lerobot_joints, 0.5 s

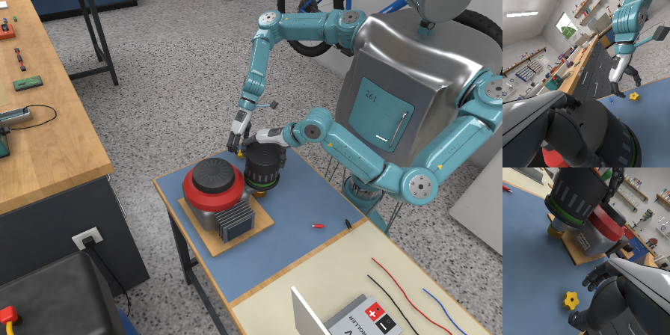R joints 69 68 -87 112 49 -40 36, 479 -279 54, 0 0 -100, 92 40 0, 52, tips 15 14 124, 21 80 126, 4 80 125. L joints 64 7 -54 89 48 -70 7, 528 -82 182, 7 -12 -99, -56 82 -14, 96, tips 15 12 122, 21 -107 123, 4 -101 126. Torso joints 309. Base. Camera 965 438 846, -42 -55 -72, -82 57 4
{"right_j1.pos": 68.8, "right_j2.pos": 67.5, "right_j3.pos": -87.0, "right_j4.pos": 111.7, "right_j5.pos": 49.2, "right_j6.pos": -40.0, "right_j7.pos": 35.7, "right_grip.pos": 54, "right_thumb_x.pos": 14.8, "right_thumb_y.pos": 13.7, "right_thumb_z.pos": 124.1, "right_index_x.pos": 20.9, "right_index_y.pos": 80.4, "right_index_z.pos": 125.6, "right_middle_x.pos": 4.1, "right_middle_y.pos": 80.0, "right_middle_z.pos": 125.0, "left_j1.pos": 64.4, "left_j2.pos": 7.2, "left_j3.pos": -54.4, "left_j4.pos": 88.7, "left_j5.pos": 48.4, "left_j6.pos": -70.0, "left_j7.pos": 6.7, "left_grip.pos": 100, "left_thumb_x.pos": 14.7, "left_thumb_y.pos": 11.9, "left_thumb_z.pos": 122.2, "left_index_x.pos": 21.1, "left_index_y.pos": -107.3, "left_index_z.pos": 122.7, "left_middle_x.pos": 3.9, "left_middle_y.pos": -101.4, "left_middle_z.pos": 126.0, "t1.pos": 308.7, "forward.pos": 0.0, "left.pos": 0.0, "turn_left.pos": 0.0}

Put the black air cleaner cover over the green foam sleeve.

{"right_j1.pos": 68.7, "right_j2.pos": 67.5, "right_j3.pos": -87.0, "right_j4.pos": 111.7, "right_j5.pos": 49.2, "right_j6.pos": -40.0, "right_j7.pos": 35.7, "right_grip.pos": 54, "right_thumb_x.pos": 15.0, "right_thumb_y.pos": 13.5, "right_thumb_z.pos": 124.1, "right_index_x.pos": 20.9, "right_index_y.pos": 80.6, "right_index_z.pos": 125.6, "right_middle_x.pos": 4.1, "right_middle_y.pos": 80.1, "right_middle_z.pos": 124.9, "left_j1.pos": 62.7, "left_j2.pos": 7.5, "left_j3.pos": -55.1, "left_j4.pos": 88.2, "left_j5.pos": 47.4, "left_j6.pos": -68.1, "left_j7.pos": 6.1, "left_grip.pos": 90, "left_thumb_x.pos": 14.3, "left_thumb_y.pos": 3.5, "left_thumb_z.pos": 124.2, "left_index_x.pos": 20.4, "left_index_y.pos": -98.4, "left_index_z.pos": 125.3, "left_middle_x.pos": 4.6, "left_middle_y.pos": -92.6, "left_middle_z.pos": 126.5, "t1.pos": 308.8, "forward.pos": 0.0, "left.pos": 0.1, "turn_left.pos": 0.0}
